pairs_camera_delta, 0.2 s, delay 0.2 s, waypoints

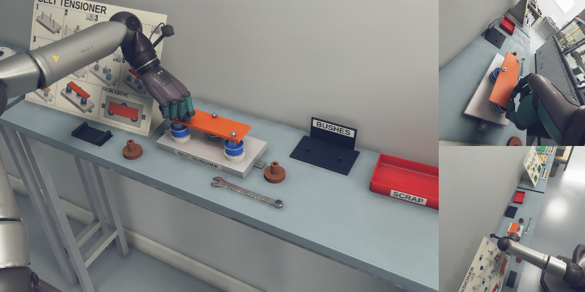R -98 -63 1152, 5 77 64, 78 37 -51, 2, tips 17 34 106, 18 58 108, 6 45 63, -10 42 56, -22 42 51. Base. Camera 1641, -6 -77 -64

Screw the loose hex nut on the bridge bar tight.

position x=+1 y=-2 z=+0 rotation rx=-1.3 ry=-17.1 rz=-14.4 grip=+6 thumb thumb_x=+0 thumb_y=-5 thumb_z=+1 index index_x=-1 index_y=+5 index_z=+0 middle middle_x=+0 middle_y=+0 middle_z=+0 ring ring_x=+0 ring_y=+0 ring_z=+1 little little_x=+1 little_y=-1 little_z=+1 | base forward=+0 left=+0 turn_left=+0.0
